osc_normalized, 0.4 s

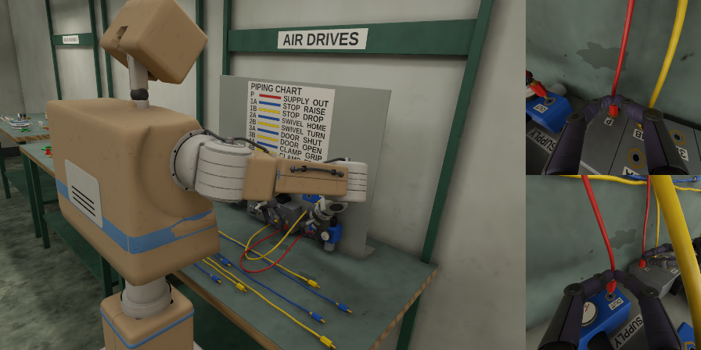R 539 -111 87, 22 56 -80, 6 81 58, 0, tips 0 -6 146, 0 6 147. L 565 25 49, 32 -40 -86, -4 90 -43, 0, tips 0 8 147, 0 -7 147. Base. Camera -335 -703 631, 70 65 -31, 69 -72 6

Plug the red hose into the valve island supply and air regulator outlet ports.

[0.044, 0.003, -0.001, 0.000, 0.000, 0.000, 1.00, 0.000, 0.000, 0.000, 0.000, 0.000, 0.000, 0.000, 0.000, 0.000, 0.000, 0.000, 0.000, 1.00, 0.000, 0.000, 0.000, 0.000, 0.000, 0.000, 0.000, 0.000, 0.000]
